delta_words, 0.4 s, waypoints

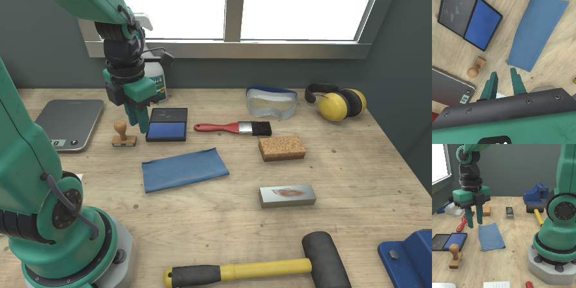R -163 391 455, 0 100 -1, 75 0 -66, 28. Camera 514, 2 70 71, 100 -3 0

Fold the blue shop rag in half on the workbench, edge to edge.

R right 29 up 50 away 32
